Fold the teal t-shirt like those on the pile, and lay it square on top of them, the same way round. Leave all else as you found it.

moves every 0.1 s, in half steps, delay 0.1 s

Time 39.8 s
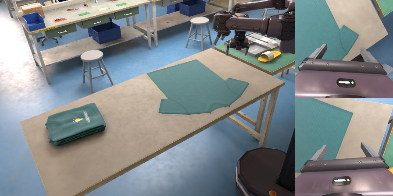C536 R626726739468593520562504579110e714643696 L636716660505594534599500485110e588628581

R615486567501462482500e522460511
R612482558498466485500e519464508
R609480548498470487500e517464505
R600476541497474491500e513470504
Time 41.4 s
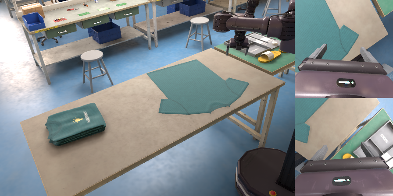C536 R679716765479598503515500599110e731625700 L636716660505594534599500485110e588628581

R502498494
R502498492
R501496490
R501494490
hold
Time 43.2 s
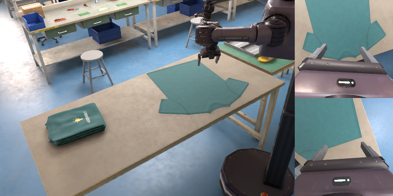C536 R585716745480598496482501598110e657624701 L578716632494594534598500518110e559628541

B532527560
B527523551
B521517539
B514511526
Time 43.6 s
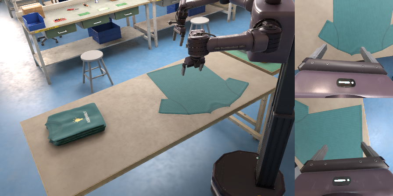C536 R537716720481598492465500593110e616624691 L550716608488594532593500536110e548628516

B507505512
hold
hold
hold
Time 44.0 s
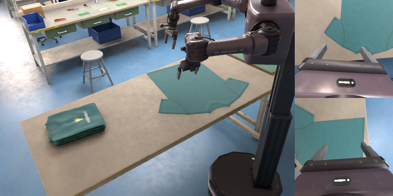C536 R525716712481598492460500592110e606624687 L544716601486594532592500540110e546628509

hold
hold
hold
hold
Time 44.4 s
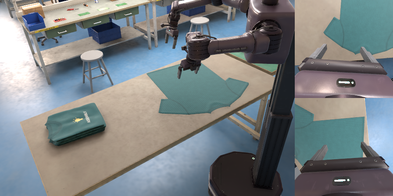C536 R526716713481598491460500592110e605624687 L545716602486594531592500540110e546628509

hold
hold
hold
B503500500
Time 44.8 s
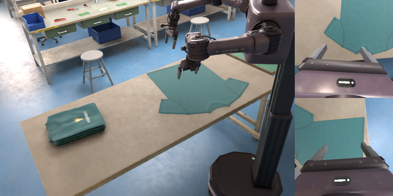C536 R526716713481598491460500592110e605624687 L545716602486594531592500540110e546628509

B510500501
L497500495 B519500501
B527500501
R494502498 B533500501
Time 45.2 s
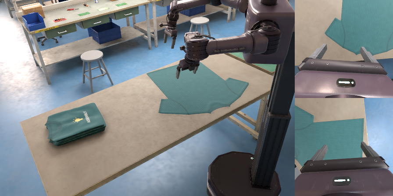C536 R521715714481598491460500592110e597625688 L540716602486594531592500540110e539628510

B538500501
B541500501
B541500501
B539500501
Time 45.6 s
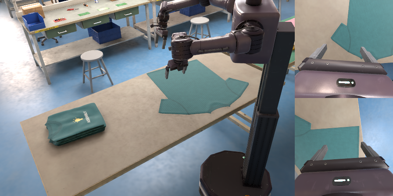C536 R505716717481598491460500591110e584625691 L524716605486594531591500541110e527628513

B536500501
B531500500
B525500500
B517500501
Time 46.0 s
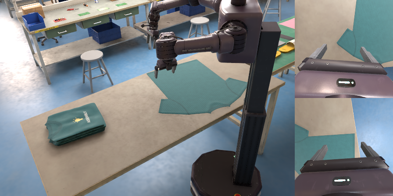C536 R489716720481598491459500591110e569624695 L509716609486594531591500541110e511628516

B509500501
hold
hold
hold
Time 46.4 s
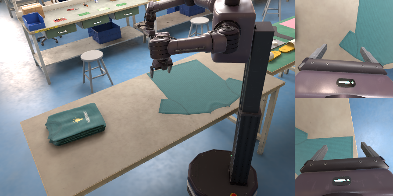C536 R484716721481598491459500591110e565624696 L504716609486594531591500541110e507628517

hold
hold
hold
hold
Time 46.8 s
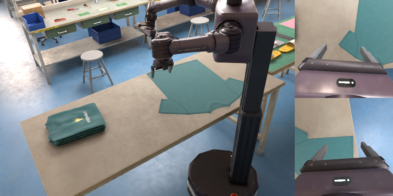C536 R485716721481598491459500591110e564624695 L504716609486594531591500541110e507628517

hold
hold
hold
R504500495 L501502496
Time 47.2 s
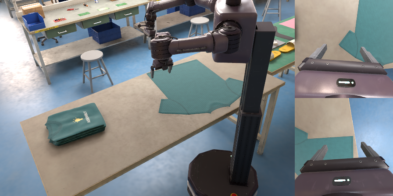C536 R485716721481598491459500591110e564624695 L504716609486594531591500541110e507628517

R501510496e486516491 L501512498e499514504
R501522496e488530492 L501524498e499526504
R503532497e490540493 L501532498e499536502
R503540497e490546493 L503540499e499542502
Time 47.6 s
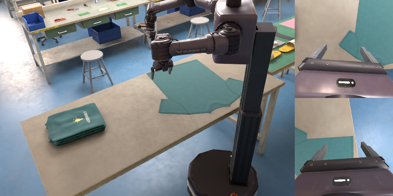C536 R485719720481598491459500591110e564627695 L504719609486594531591500541110e507631517

R503550497e488552492 L503550497e501548504
R504552495e488554492 L503552497e501552504
R503542497e490550493 L501544496e499548502
R503540497e490548493 L501542496e499546502
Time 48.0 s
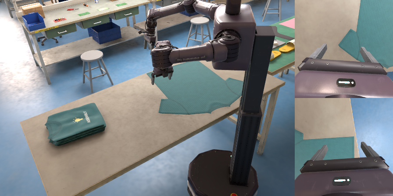C536 R485731720481598491459500591110e563640695 L504731609486594531591500541110e507643517

R503540497e490548493 L503542497e499546504
R504544495e490550493 L503544499e501548504
R504542495e490550493 L503544499e499546504
R503540497e490548493 L503542499e499544504
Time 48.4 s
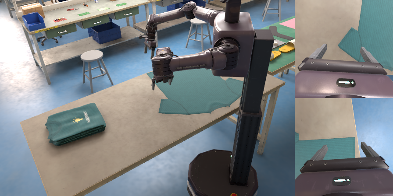C536 R485739720481598491459500591110e563647695 L504740609486594531591500541110e507651517

R503538497e490546493 L503540497e499542502
R503538497e490546493 L501538496e499542502
R503540497e490548493 L501542496e499544502
R503542497e490550493 L501544498e499546502
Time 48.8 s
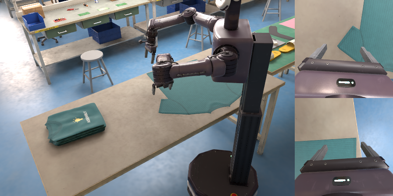C536 R485749720481598491459500591110e563657695 L504749609486594531591500541110e507660517

R503542497e490550493 L501544498e499548502
R503540497e490548493 L503540499e499544502
R503534497e492542493 L503534497e499538502
R504524495e493536496 L503524497e499532502
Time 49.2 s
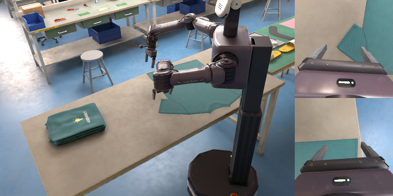C536 R484759721481598491459500591110e563666695 L504759609486594531591500541110e507670517

R503510497 L501512496e500522500
Le501510503
hold
hold
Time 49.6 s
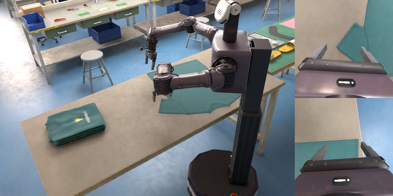C536 R484762721481598491459500591110e564671695 L504762609486594531591500541110e507674517

hold
hold
R505510497500500500465 L503510499498500499465
R505522497 L504522499
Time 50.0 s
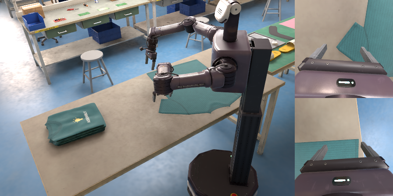C536 R484762721481598491459500591110e564671695 L504762609486594531591500541110e507674517

R504532499501502498500 L506534500496502499500
R504538501 L506538500496502499500
R504542501503500499500 L506542500497502497500
R506544502503500499500 L507544498497502497500
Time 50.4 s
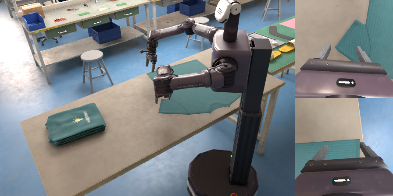C536 R485769721482598491460501592098e561674694 L505769610487595529592500540076e507678520

R506544502503502499500 L507544498494502498500
R506540502 L504540499
R506532500501502498500 L506534500496500499500
R504526499 L505526497
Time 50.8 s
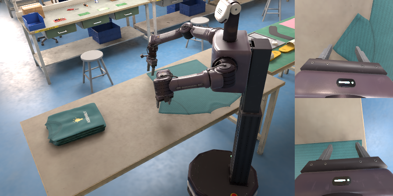C536 R485780722483598493461500592075e557682690 L506780610489596525592500539075e507683525

R503516497 L503518497
R505510497 L501512498500500500500
R503508497 L503510499
R505510497 L503512499
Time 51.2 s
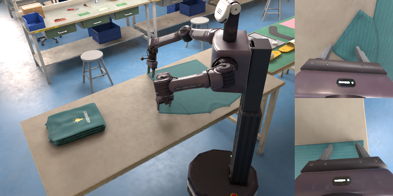C536 R485784723484598493461500592075e556685688 L506784610490597524592500539075e508685526

R506510495 L501512498
R504508495 L501508498
hold
L501500496
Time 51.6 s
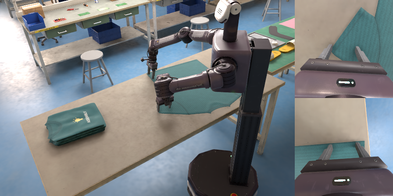C536 R485786723484598493461501592075e555686687 L506786610490597524592500539075e508686526

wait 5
L501498496
hold
hold
R505500497 L501502498
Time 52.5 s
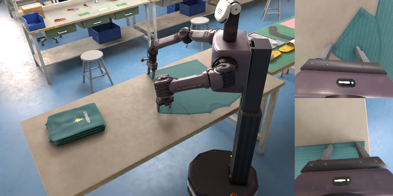C536 R485787723484598493461500592075e555686687 L506786610490597524592500539075e508686526

L501504498
R506502495
R506502495 L501504496
hold
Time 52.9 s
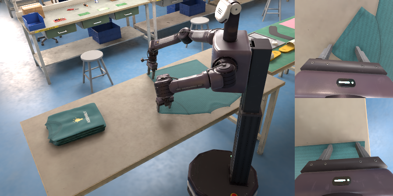C536 R485787723484598493461500592075e555687686 L506786610490596524592500539075e508687526

hold
R508504488500500500490 L510504501500500500490
R510502480500500500490 L516504503500500500490
R510502482500500500490 L516504503500502500490
R507502492500500500490
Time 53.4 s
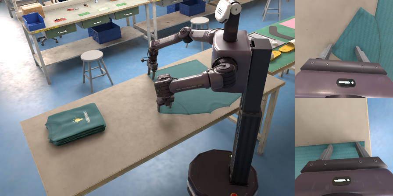C536 R486787721484598493461500592071e557686688 L507786610489596524592500539075e508687526

R506502495500500500490
L501504498498500499490
L501504498498500499490
L501504498500498500490
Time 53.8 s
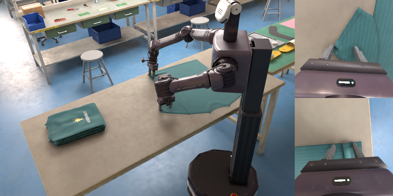C536 R486787721483598493461500592055e558685689 L508786611490597524592500538065e508687527

hold
hold
R503502497501500498503 L503504497
hold
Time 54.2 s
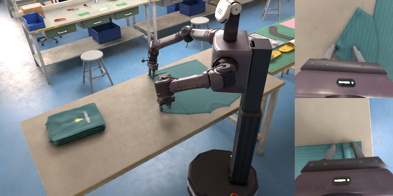C536 R486787721483598493461500592055e558685689 L508786611490597524592500539055e508687527

R504502495500500500500
hold
R503502497500500500503
R503502497500500500497
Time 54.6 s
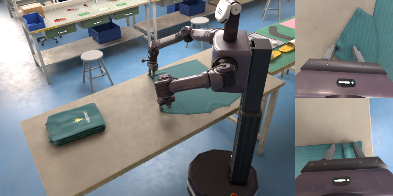C536 R486787721484598493461500592058e557685689 L508786611489596524592500539055e508687527

R504502495500500500490 L503504497500502500490
R506502487500500500490 L510504501500502500490
R510502482500500500490 L516504503500500500490
R509502486 L514504502
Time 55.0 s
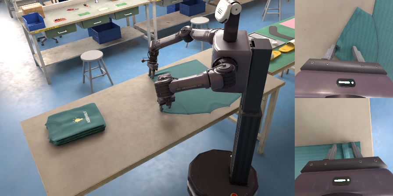C536 R487787719484598493461500592041e559684690 L509786611489596524592500538055e508687527

L509504499
L503504497499500497491
L503504497
R504502495 L503504497500500500500
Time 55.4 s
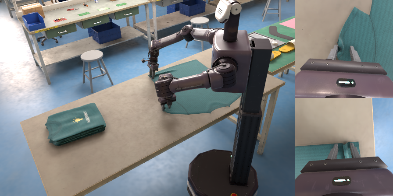C536 R487787719484598493461500592039e559684691 L510786612490597524592500539037e508687528

hold
hold
R505500489500500500490 L510504501500500500490
R507500485 L516504503500500500490
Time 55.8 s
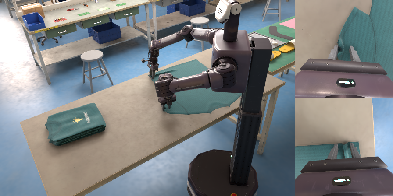C536 R487787719484598493461500592039e560684691 L510786612490596524592500539030e508688528

L513504500500500500494
R504500495500500500492 L509504499
hold
hold
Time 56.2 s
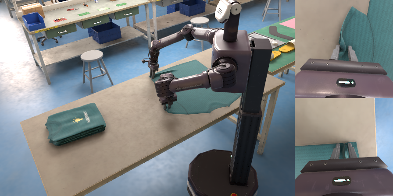C536 R488787717484598493461500592026e560683692 L512786612489596524592501539027e508688528

hold
hold
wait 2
R504496495500500500475 L510504501501500498479
R504494493 L516502503
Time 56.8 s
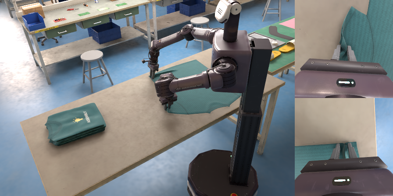C536 R488787717484598493461500592026e561683692 L512786612489596524592500539014e508688529

L514502502
hold
hold
hold
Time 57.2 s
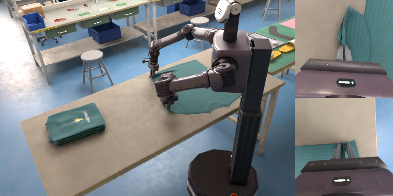C536 R488787717484598493461500592005e561683693 L514786613490596524592500539004e509688529

hold
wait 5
R501498498
hold
hold
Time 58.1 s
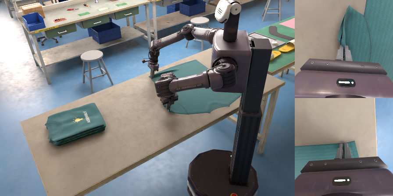C536 R488786717484598493461500592004e561683692 L514786613490596524592500539004e509688529

R503496497
L503500497
R501490498499500504500 L503488497501500503500
R501482498498500508500 L503474499503500503500e495482494
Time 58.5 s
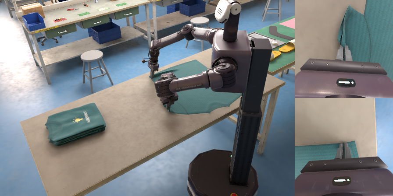C536 R488786717484598493461500592004e561683692 L514786613490596524592500539004e509688529

R504472499496500511500 L504460499508500502500
R508468500494500513500 L508454500510500503500
R511466499493500515500 L514448502511500505500
R513464500493500515500 L519446506511500505500
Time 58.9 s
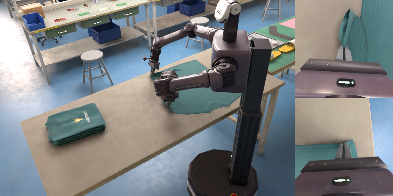C536 R488782717477597490462500592004e568680697 L515779613488595529592500539004e508684525

R518462503493500517500 L524444510511500504500
R521464507492500519500 L531444509511500505500
R523464507494498519500 L538446512513500506500
R527466508494498519500 L543450516513500506500
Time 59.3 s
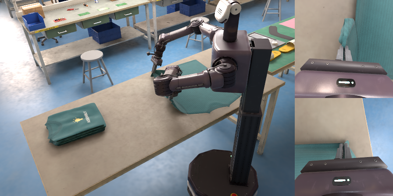C536 R492773719463592485461500592004e584677705 L521765616484591538592500539004e507679522

R531468509492500519500 L547454519511500504500
R532472510493500517500 L551458518511500504500
R534476511493500517500 L555462519511500505500
R536476511492500519500 L558466522509500505500
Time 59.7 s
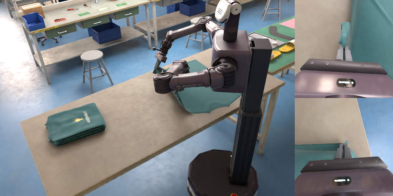C536 R498767721452585480461500592004e598676708 L531756620481587546592500539004e507678526

R540480514492500519500 L562472523507500504500
R540484514492500519500 L564478524507500504500e508494563
R536488511493500517500 L556484522508500502500e512492556
R531492509494500513500 L549490517506500502500e512502550
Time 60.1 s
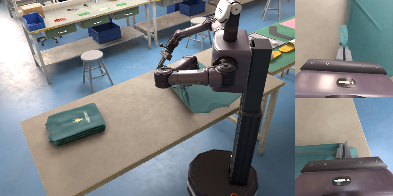C536 R505764725442578476461500592004e608676708 L543751625479584551592500539004e508677536

R524496505497500510500 L538494512e512502543
R518496503498500508500 L527496508502500501500e511504531
L516498503e505502516
hold
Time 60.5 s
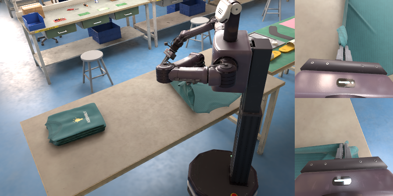C536 R511763727435571473462500592004e614676707 L551749629478582553592500539004e510677546

hold
hold
R503496499
hold
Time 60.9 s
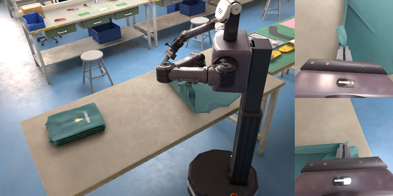C536 R511763727435571473461500592004e614676707 L552749629478582553592500539004e510677546

hold
hold
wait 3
R499498496
R497498495 L499498496 B499499500
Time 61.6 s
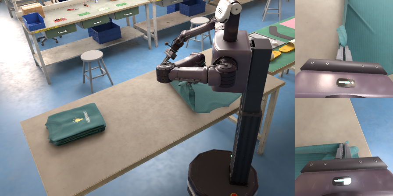C536 R511763727435571473462500592004e614675707 L552749629478582553592500538004e510677546

R495498494 L495498494 B498498500
R495498494 L494498494 B496497500
R492498493 L492498491 B495496500
R488496490 L488498490 B495495500
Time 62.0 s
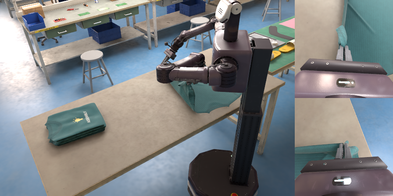C536 R510763727436571473461500592004e614676708 L551749629478582553592500538004e511677545

R487496488 L486500490 B494494500
R483498486 L483500488 B492493499
R481498486 L481498486 B491493499
R481496486 L481498486 B491492500
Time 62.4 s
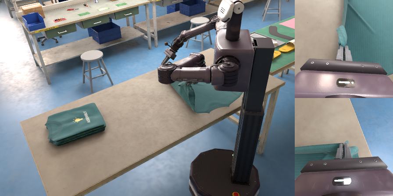C536 R510763727436572473462500592004e616676710 L551749629478582553592500538004e513676542

R478496485 L480498483 B491491500
R474498483 L476498482 B490490500
R474498483 L474500483 B489490499
R474496482 L474500482 B489490499
